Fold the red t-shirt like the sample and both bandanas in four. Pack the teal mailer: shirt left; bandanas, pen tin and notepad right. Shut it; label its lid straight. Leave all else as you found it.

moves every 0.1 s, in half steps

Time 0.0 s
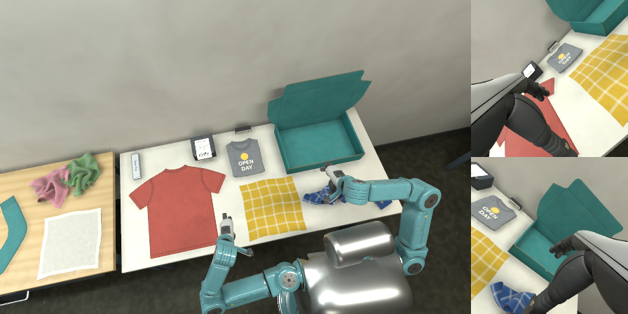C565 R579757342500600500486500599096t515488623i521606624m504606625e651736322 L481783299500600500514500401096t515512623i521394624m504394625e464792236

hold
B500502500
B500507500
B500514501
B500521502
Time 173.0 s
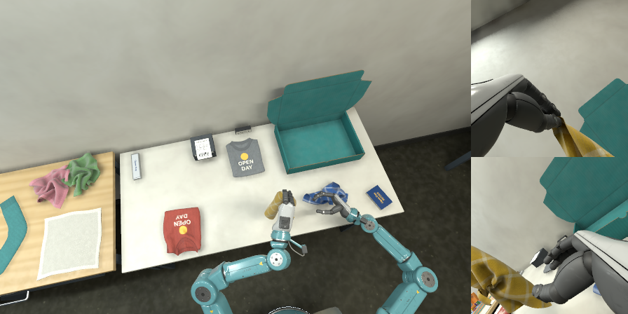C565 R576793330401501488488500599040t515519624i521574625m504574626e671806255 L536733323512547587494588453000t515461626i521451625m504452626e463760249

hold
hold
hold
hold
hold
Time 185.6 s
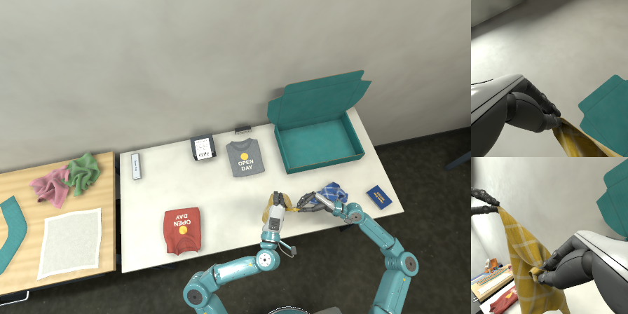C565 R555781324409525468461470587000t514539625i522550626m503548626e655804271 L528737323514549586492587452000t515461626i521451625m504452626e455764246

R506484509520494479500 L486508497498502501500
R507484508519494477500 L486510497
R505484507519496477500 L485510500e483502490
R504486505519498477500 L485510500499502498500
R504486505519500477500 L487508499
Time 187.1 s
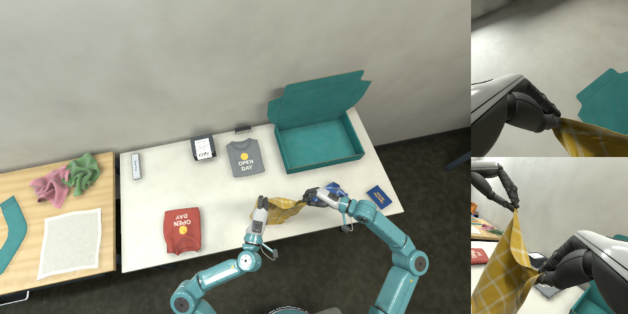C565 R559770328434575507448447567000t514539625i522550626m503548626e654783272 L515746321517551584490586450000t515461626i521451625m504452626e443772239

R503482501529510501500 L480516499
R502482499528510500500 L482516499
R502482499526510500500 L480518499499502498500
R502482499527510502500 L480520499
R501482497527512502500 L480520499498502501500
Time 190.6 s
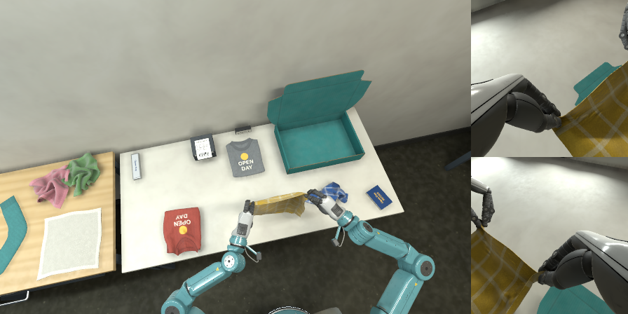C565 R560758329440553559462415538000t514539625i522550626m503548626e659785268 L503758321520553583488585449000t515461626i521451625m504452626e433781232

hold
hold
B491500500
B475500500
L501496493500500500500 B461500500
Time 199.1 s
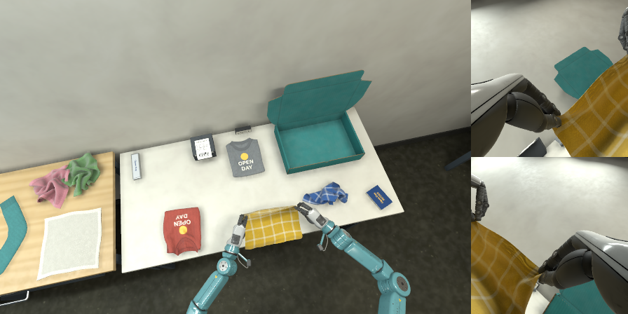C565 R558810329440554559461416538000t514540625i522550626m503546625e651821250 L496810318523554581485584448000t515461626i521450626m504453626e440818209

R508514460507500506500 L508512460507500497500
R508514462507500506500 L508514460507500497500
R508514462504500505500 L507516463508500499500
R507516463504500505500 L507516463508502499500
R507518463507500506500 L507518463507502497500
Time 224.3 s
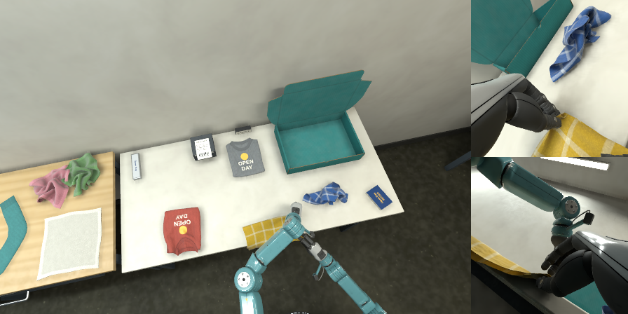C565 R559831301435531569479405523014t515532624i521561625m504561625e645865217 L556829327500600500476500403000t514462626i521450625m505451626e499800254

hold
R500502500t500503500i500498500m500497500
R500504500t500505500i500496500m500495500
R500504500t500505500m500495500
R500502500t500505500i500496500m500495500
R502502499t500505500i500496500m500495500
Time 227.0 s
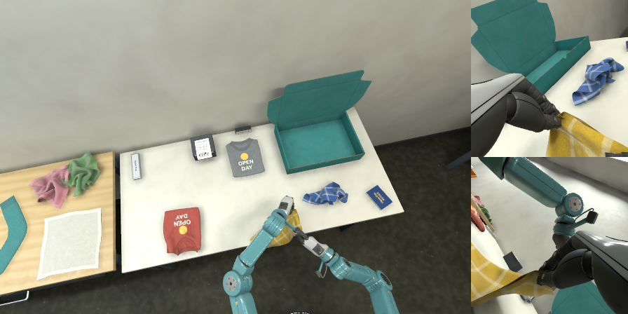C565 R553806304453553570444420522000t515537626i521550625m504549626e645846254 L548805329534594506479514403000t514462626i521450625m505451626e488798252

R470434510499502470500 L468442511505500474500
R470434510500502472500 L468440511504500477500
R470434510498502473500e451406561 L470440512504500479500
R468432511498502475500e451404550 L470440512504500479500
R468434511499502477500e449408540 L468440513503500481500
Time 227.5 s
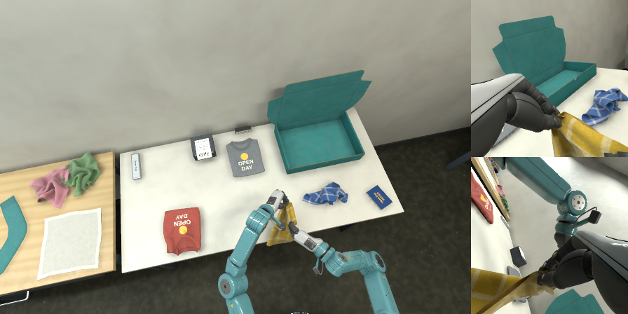C565 R545789307470564570426438525000t515537626i521550625m504549626e631822272 L541788332553584510482522404000t514462626i521450625m505451626e484794251

R468434511500502478500e459400532 L467440513503498481500
R468434511500504478500e472384526 L470440510503498481500
R471434509500504478500e478378515 L471436508505500481500
R475436508501502482500e476400505 L475440508504500483500
R479438506501500487500 L479442506502500488500
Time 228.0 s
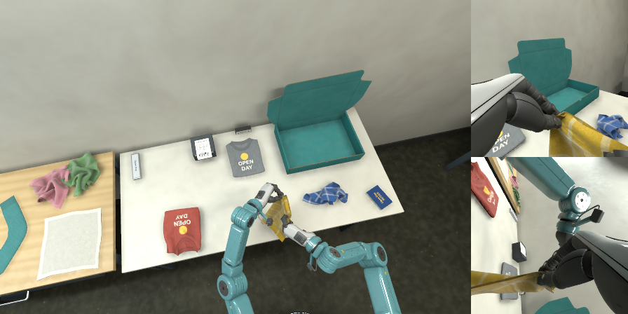C565 R538772309485569571416454527000t515537626i521550625m504549626e622793277 L533771335566574512487528405000t514462626i521450625m505451626e484787250

R484450502501500491500 L484454504501500491500
R489464500502500495500 L490466502
R496482500 L494482500501498497500
hold
R500498500500500500500
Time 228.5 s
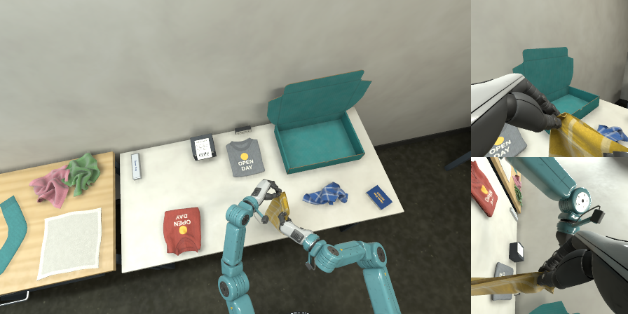C565 R535764310489569572413458527000t515537626i521550625m504549626e618785276 L531763336569571513489529405000t514462626i521450625m505451626e485782250

hold
R500500500
hold
hold
hold
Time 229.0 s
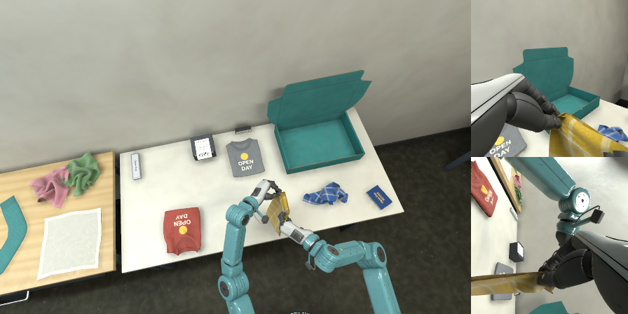C565 R535764310489569572413458527000t515537626i521550625m504549626e618785276 L531763336569571513489529405000t514462626i521450625m505451626e485782250

hold
hold
L500500500500502500500
hold
hold
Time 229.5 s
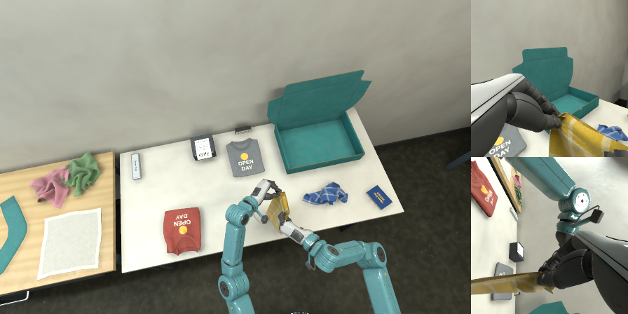C565 R535764310489569572413458527000t515537626i521550625m504549626e618785276 L531764336570571513488529405000t514462626i521450625m505451626e485781250

hold
hold
hold
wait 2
R491506499 L494506500
R482512499 L485514500
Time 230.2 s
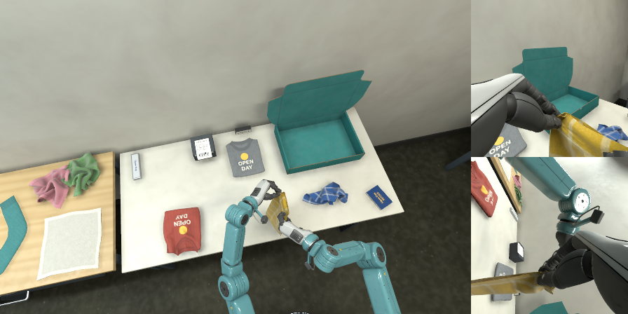C565 R534765310489569572413458527000t515537626i521550625m504549626e618785276 L530764336569571513488529405000t514462626i521450625m505451626e485782250

R473520498 L471522499
R468526496 L466526496
R464530495 L464532495
R462532496 L461536494
R461536494 L462536496
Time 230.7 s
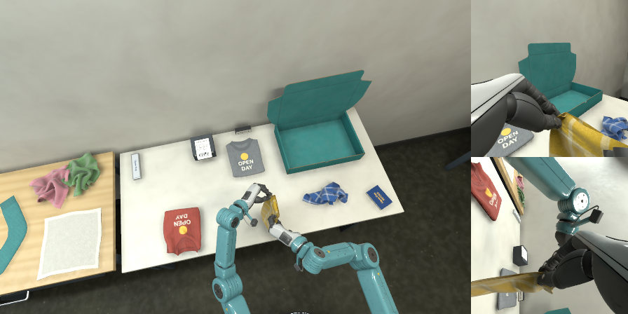C565 R525772309489569572413458527000t515537626i521550625m504549626e612788276 L521772335570571513488529405000t514462626i521450625m505451626e479789249

R463536493 L464536495
R465536493 L464536495
R464536495 L463538493
R464536495e485502495 L463538493
R465536493e490490497 L464536495
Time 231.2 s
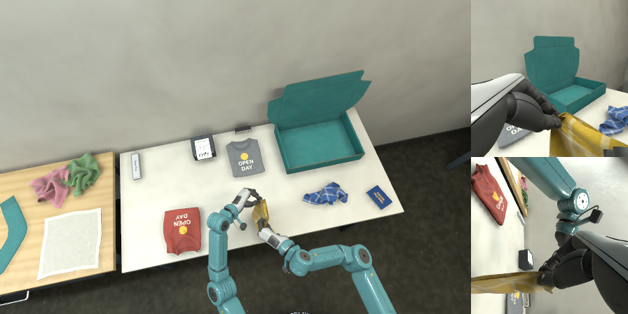C565 R515782307489569572413458527000t515537626i521550625m504549626e606792274 L511782333570571513488529405000t514462626i521450625m505451626e473796246

R465534493e490486497 L465536495
R463536493e487488494 L465538493
R463536493e484486493 L463536493
R465534493e484486493 L463534493
R465536493e482488492 L464538495
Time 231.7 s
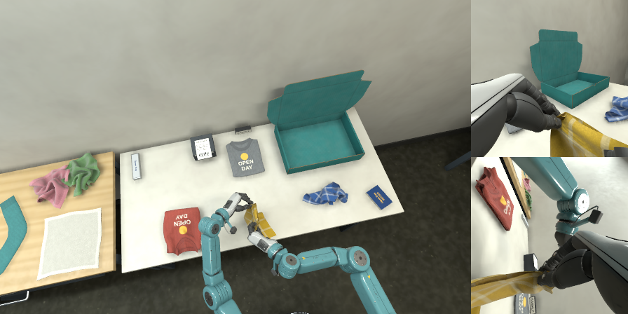C565 R506792305489569572413458527000t515537626i521550625m504549626e602788273 L501792331570571513488529405000t514462626i521450625m505451626e468802242

R465536493e479488491 L463538493
R464534491e479488491 L465536493
R464536491499498503500e477490490 L465536493499500503500
R465536495500500504500e478492489 L464536495500500504500
R465536493500500504500e473498487 L465534493500500504500
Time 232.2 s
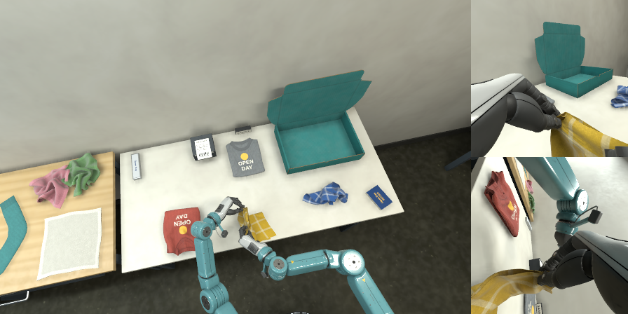C565 R496801303488569572414456527000t515537626i521550625m504549626e596785270 L491802330568572513487529405000t514462626i521450625m505451626e464807238

R465536493498500505500e473506487 L467536494498500505500
R467532494 L468532496
R476526495499498503500 L474526495500500504500
R483520496 L481520497
R490510497501500502500 L490510497
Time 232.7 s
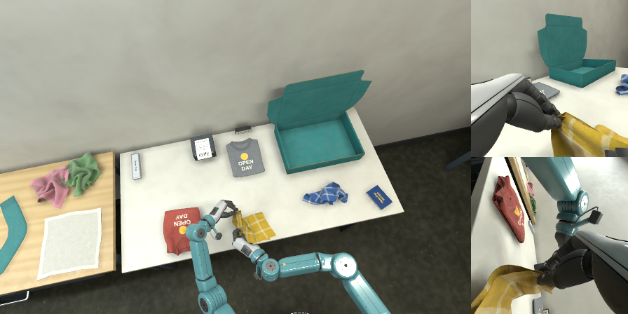C565 R489808302485569571415455527000t515537626i521550625m504550626e590788267 L485809328566574512487527405000t514462626i521450625m505451626e462809236

hold
R500500500 L500500500
hold
B500501500
B502510500
B504524500
B506537500
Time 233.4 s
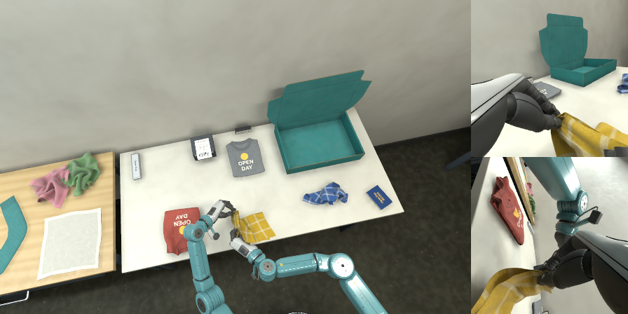C565 R485808302485569571415454527000t515537626i521550625m504549626e585789267 L480809328566575512486527405000t514462626i521450625m505451626e457809236

B507544500
B507541500
B505530500
B502513500
hold
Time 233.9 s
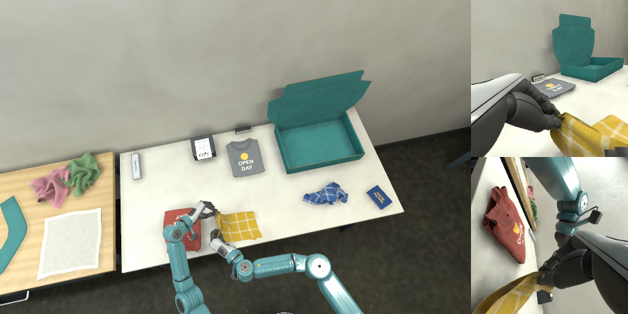C565 R465809302486569571415454527000t515537626i521550625m504549626e566789266 L460809328566574512487527405000t514462626i521450625m505451626e439809236

hold
hold
hold
hold
hold
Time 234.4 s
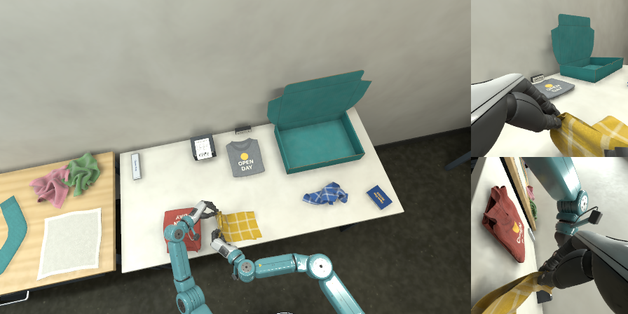C565 R466809302485569571415454527000t515537626i521550626m504549626e567789267 L462809328566574512486527405000t514462626i521450625m505451626e440809236

R509500501499500503500 L509498501499500503500
R520500501500500504500 L520498501500500504500
R531498503499500509500 L531496503499500509500
R539498501498500512500 L538498502498500512500
R545500504496500512500 L545496504498500512500
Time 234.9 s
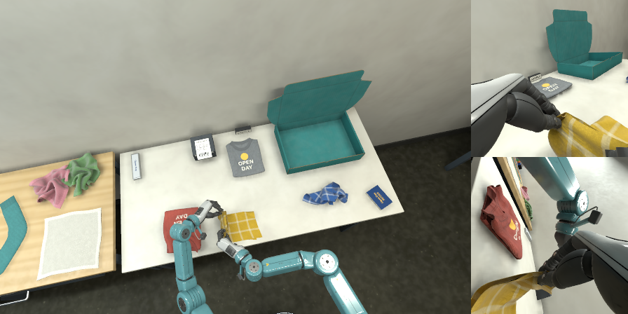C565 R473808302480568570419448527000t515538626i521550626m504550626e574791270 L469808328560579511485525404000t514462626i521450625m505451626e440809236

R547502505497500514500 L546498503496498512500
R547504505497500514500e553518520 L546500503497498514500
R546506503496500517500e552518516 L545504504498500516500
R546510503496500517500 L545506504498500516500
R546514503496500517500 L545510504496500517500
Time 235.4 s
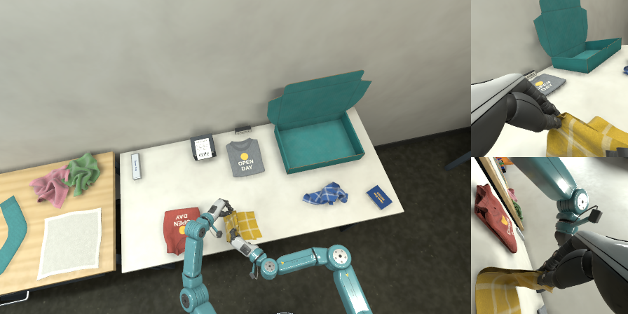C565 R486810303470567568427438529000t515538626i521550626m504549626e589797275 L480809329549587509482520404000t514462626i521450625m505451626e443809239

R545516505496502517500 L545512504497500519500
R543518506498502516500 L543512504497500519500
R543520504498500516500 L545514504497500519500
R543522504497500519500e552538496 L543518504497500519500
R541524505497500519500e552540494 L543520504497500519500
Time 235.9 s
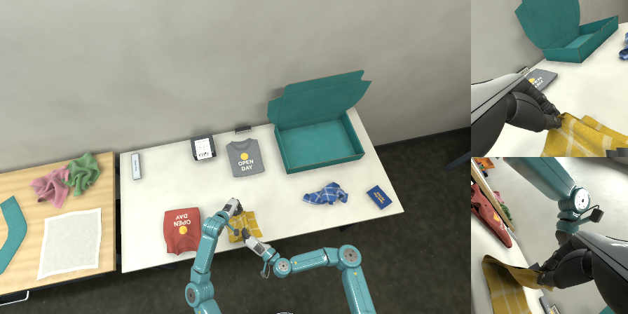C565 R497815304460563566438428531000t515538626i521550626m504549626e603807276 L491814330533594506479514403000t514462626i521450625m505451626e449807243

R540526503497500519500e548544491 L540522503497500519500
R538530504497500519500e546546486 L538526504496500517500
R536530505496500517500 L536526505498500516500
R531532503497500514500 L532528504498500516500
R527534504497500514500 L529530503497502514500
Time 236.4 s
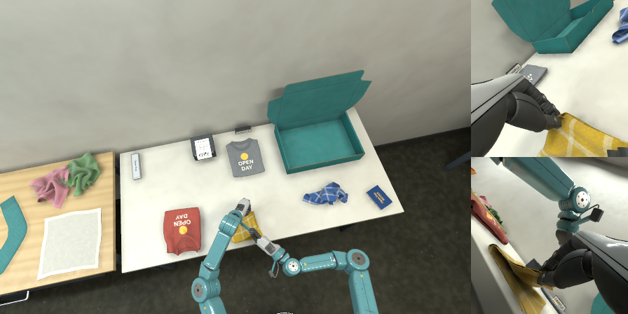C565 R506823305450558564450420533000t515538626i521550626m504549626e615819272 L501821331518598503477508403000t514462626i521450625m505451626e456806247

R520528503498500512500 L522526502498500512500
R515520500499500507500 L515518500499500507500
L506510500500500504500
R503504501501500502500
hold
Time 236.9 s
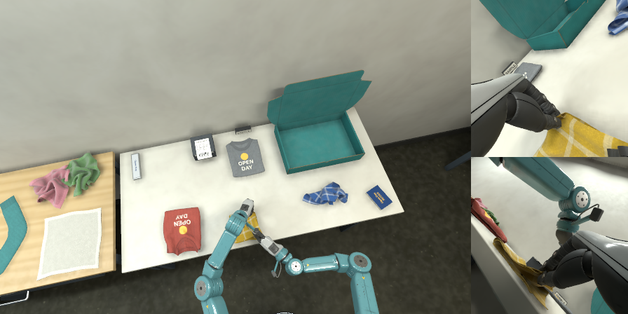C565 R509826305447556564454418534000t515538626i521550626m504549626e619825269 L503825331513599503477506403000t514462626i521450625m505451626e458806248

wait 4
L502500499
hold
hold
hold
R502502499499500503500 L500504500499500503500
R504504500498500505500 L502508499498500505500
R507506501499500507500 L503510501499500507500
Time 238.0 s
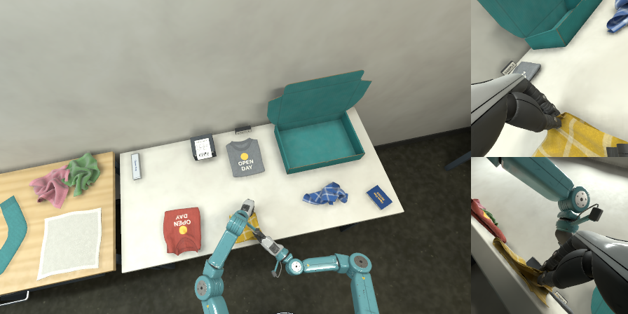C565 R509827305446555564456417535000t515538626i521551626m504549626e619826268 L503826331511599502477504403000t514462626i521450625m505451626e459806248

R505504502499500507500 L503510501499500507500
R503502501
R503502501
hold
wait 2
R498498501t501516495
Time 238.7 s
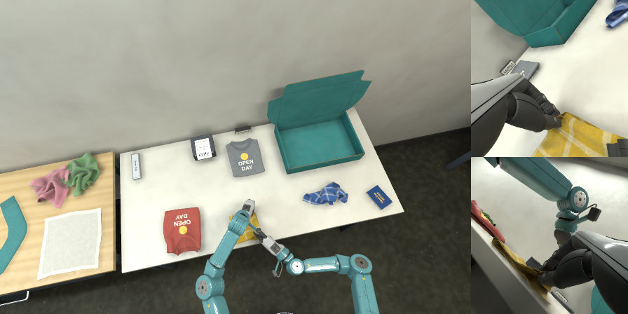C565 R510827305445554563458416535000t515538626i521551626m504549626e620827267 L504827331509600501477503403000t514462626i521450625m505451626e460806248

R496494501t501509497i500501500m500501499
R497494503t501497498i500509500m499512500
R497494503t500489499i500512500m500516500
R497494503t500486499i500516500m500512499
R494494502i500513499m500510499e496492506
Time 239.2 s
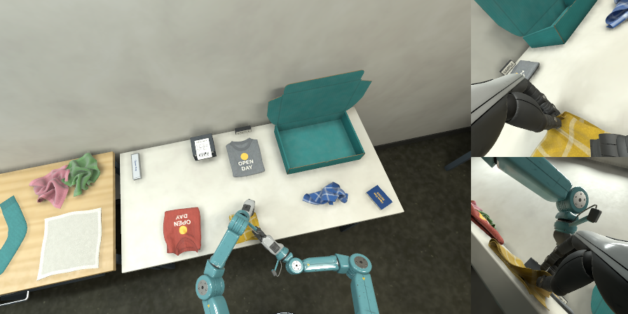C565 R509826306445554563458416535017t515530625i521561626m504563626e619827268 L503827331509600501477503403000t514462626i521450625m505451626e460806248

R496496501t500495500i500507500e496492506
R497496503e497494503
R499496503e496498501 L500500500
R500496500e498498501
R510498492e508500499
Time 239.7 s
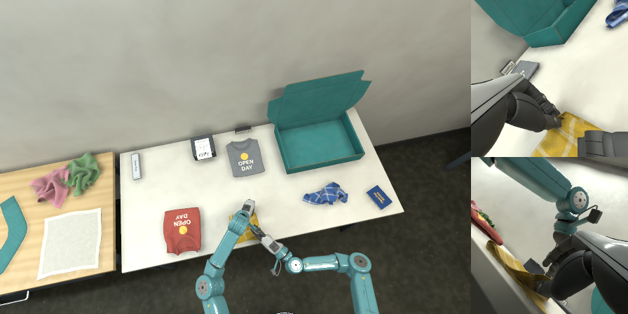C565 R508825306445554563458416535028t515525625i521568626m504568625e619825269 L503827331509600501477503403000t514462626i521450625m505451626e460806248

R521498483e519502494
R533500474e531504492
R539498469e539502489
R541494464e540498488
R542486466e539492489
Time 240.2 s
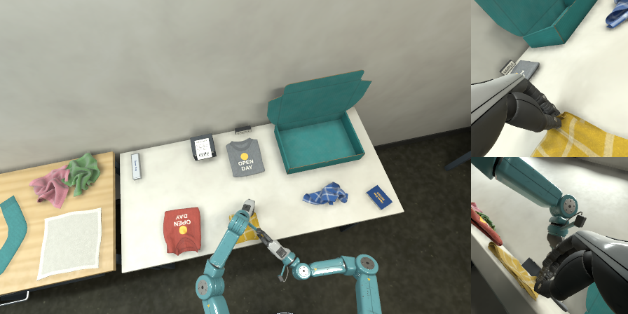C565 R517824299445554563458416535028t515525625i521568626m504568625e627826266 L503827331509600501477503403000t514462626i521450625m505451626e460806248

R536478471e532488494
R526474479e522486500
R513482488e510490503
Re503496501
R500498500
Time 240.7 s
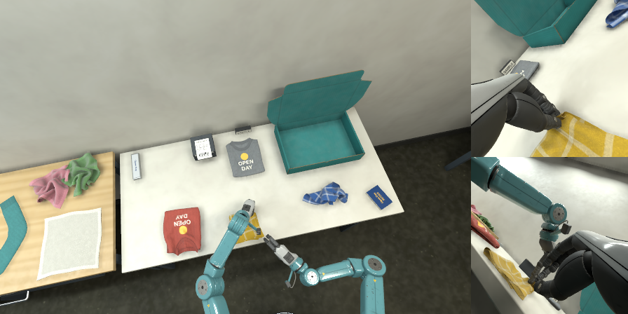C565 R523819295445554563458416535028t515525625i521568626m504568625e632823266 L503827331509600501477503403000t514462626i521450625m505451626e459806248

hold
Lm500503498
Lt501491497i500502499m500497499
Lt501504499i501489502m499488500
Lt501513499i500482500m500485500
Lt501514499i500481501m500483501
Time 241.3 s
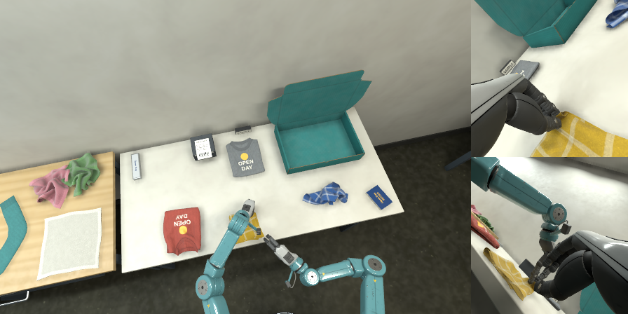C565 R523819295445554563458416535028t515525625i521568626m504568625e632823266 L503827331509600501477503403007t515465625i521444627m504442625e460806248

Li500485499m500489500
Lt500505500i500493499
Lt500501500
Lm500499500
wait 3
L500498500
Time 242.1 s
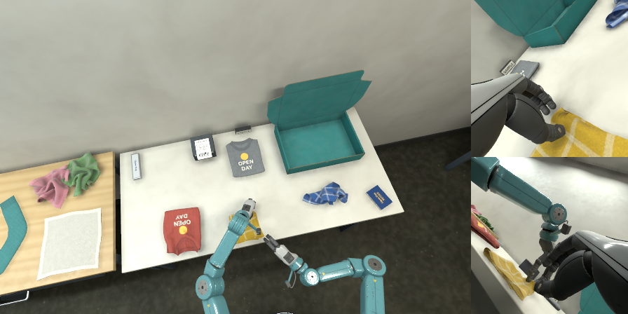C565 R523819295445554563458416535028t515525625i521568626m504568625e632823266 L504827331509600501477503403030t515476625i521430626m504431625e460806248

hold
L500496500
hold
L500498500
L500494500
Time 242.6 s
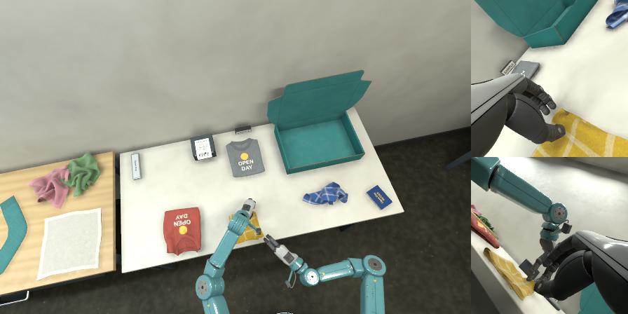C565 R523819295445554563458416535028t515525625i521568626m504568625e632823266 L503826331509600501477503403030t515476625i521430626m504431625e460806249

L500488500
L500476500
L500466500
L500454500
L502450499
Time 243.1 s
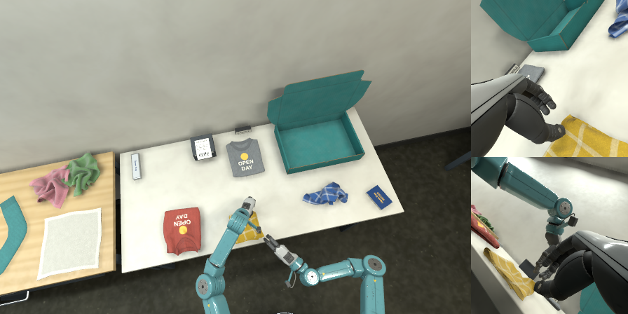C565 R523819295445554563458416535028t515525625i521568626m504568625e632823266 L503817331509600501477503403030t515476625i521430626m504431625e461802250

L502456499
L500470500e501474502
L498484501
hold
hold
hold
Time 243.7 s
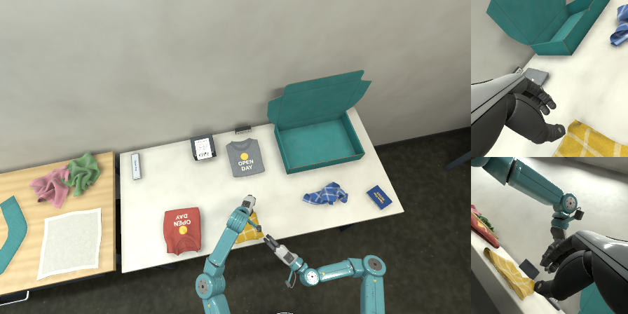C565 R523819295445554563458416535028t515525625i521568626m504568625e632823266 L503812331509600501477503403030t515476625i521430626m504431625e461796250

B500499500
B500493500
B500483500
B499470500
B499459500
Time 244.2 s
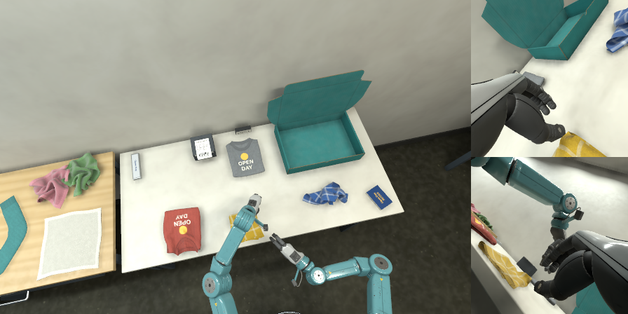C565 R532819296445554563458416535028t515525625i521568626m504568625e639823267 L513812332509600501477503403030t515476625i521430626m504431625e468797251

B499450500
B500444500
B500439501
B499438501
B499439500
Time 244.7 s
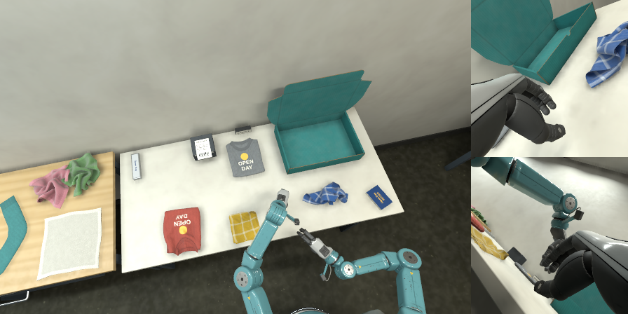C565 R564819302445554563458416535028t515525625i521568626m504568625e670823272 L545812338509600501477503403030t515476625i521430626m504431625e499797257

B499442500
L500500500 B499447500
B499455500
B500465500
B500476500
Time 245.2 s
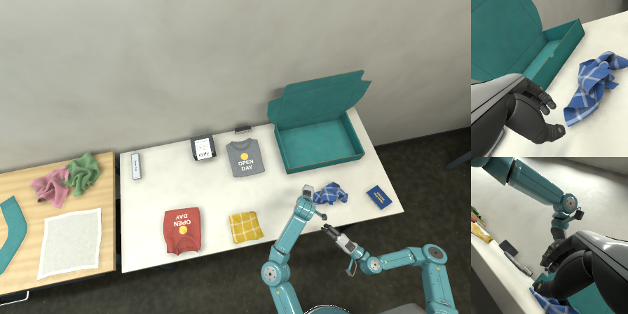C565 R589819306445554563458416535028t515525625i521568626m504568625e697823277 L570812342508600501477503403030t515476625i521430626m504431625e526796261

B500488500
hold
hold
hold
hold
hold
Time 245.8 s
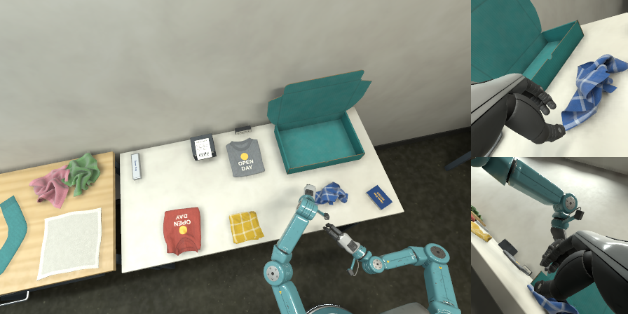C565 R591819306445554563458416535028t515525625i521568626m504568625e700823278 L571812343509600501477503403030t515476625i521430626m504431625e529796262

hold
R510498509t500498500i500502500m500502501 L497494497506502500500t500502500i500498500m500497500
R522496517499498503500 L490486491513502499500t500505500i500495500m500495500
R534494525500496504500 L483476485519504499500
R543496532498494505500m500501500 L480472482525506497500
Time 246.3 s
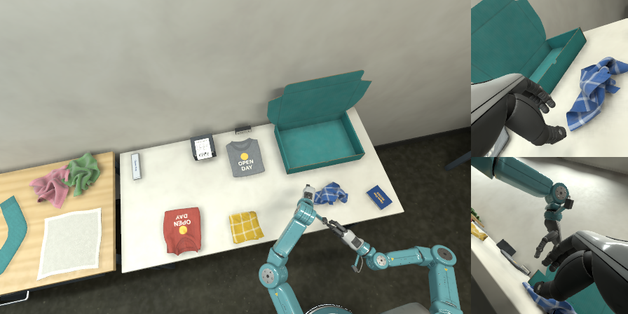C565 R596818311442553562459416534031t515524625i521570626m504570626e705822276 L569808341509599512475514404039t515480625i521426626m504426625e524799260

R545494538498494505500 L477470479526506496500
R544496538498494505500 L476472477529506497500
R539496538498494505500e537484481 L478474477529508497500
R532498537498496505500e529486486 L478478477529508497500
R523498536498498505500 L477478475528508495500
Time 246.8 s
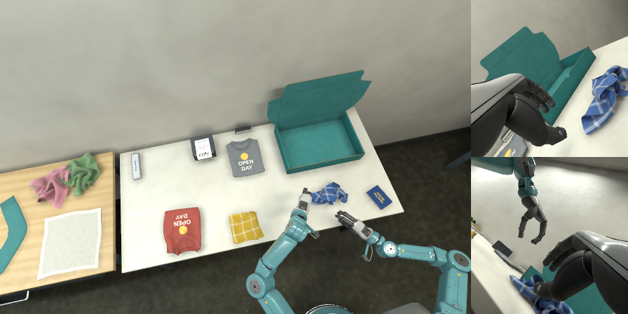C565 R606817320437552558461414534032t515524625i521570626m504571626e717818270 L563801336514592537470540413040t515480625i521426626m504426625e512806251

R518500534499498503500 L477482475527510491500
R513502533 L477484475525510488500
R511502532501502502500 L476486473527510487500
R510504530 L476488473527512487500
R508504531 L478490472525512488500
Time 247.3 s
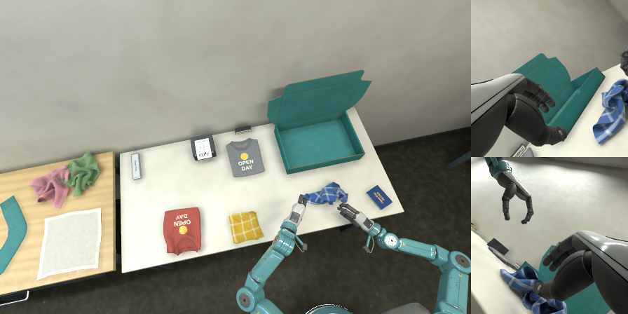C565 R609818329436551558462414534032t515524625i521570626m504571626e718819269 L557796329528578557468563430040t515481625i521426626m504426625e501815239

R506504530 L478490472523512488500
R504506526 L481492473523510488500
R502506521503502501500 L485496478520508490500
R500504515 L490500485513506495500
L495500493506504498500
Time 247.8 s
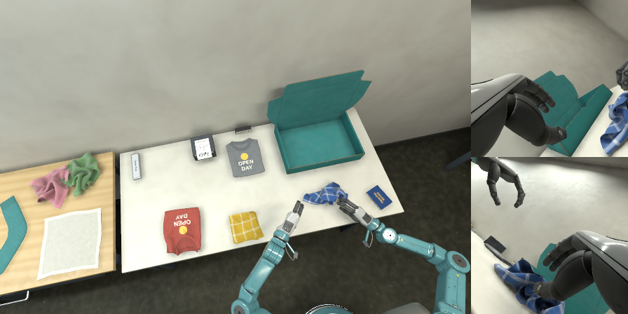C565 R610819335436550559463413534032t515524625i521570626m504571626e716821270 L554794324537565567468576444040t515481625i521426626m504426625e495821228

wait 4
L498500501
hold
hold
hold
R493502505
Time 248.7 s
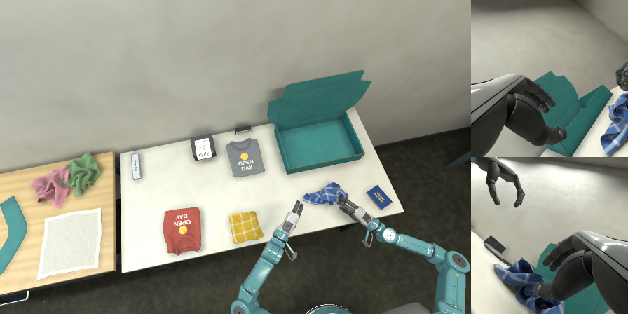C565 R610819335436550559463413534032t515524625i521570626m504571626e716821270 L554794324538565566468576444040t515481625i521426626m504426625e495821227

R487504510
R481504516
R477504522
R473504524
R473504524
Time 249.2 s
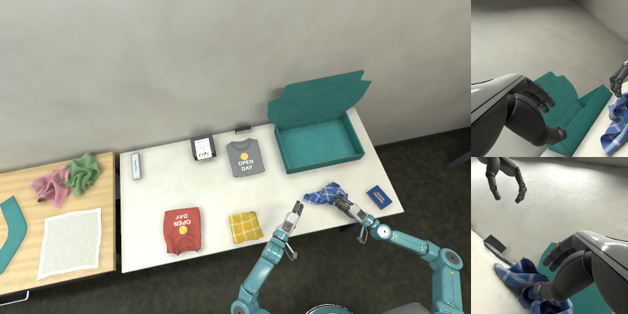C565 R604820339436550559463413534032t515524625i521570626m504571626e710822273 L554794324538565566468576444040t515481625i521426626m504426625e495821227

R478502520
R486502514
R492502507
hold
hold
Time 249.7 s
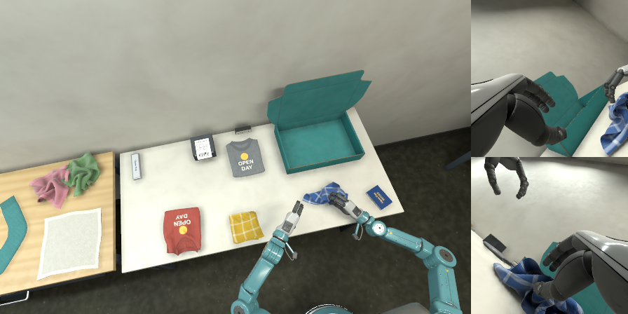C565 R601820343436550559463413534032t515524625i521570626m504571626e706823275 L554794324538565566468576444040t515481625i521426626m504426625e495820227

hold
Rt500506500i500494500m500494500
hold
Rt500506500i500493500m500494500
Rt500505500i500493500m500494500
Rt500505500i500493500m500494500
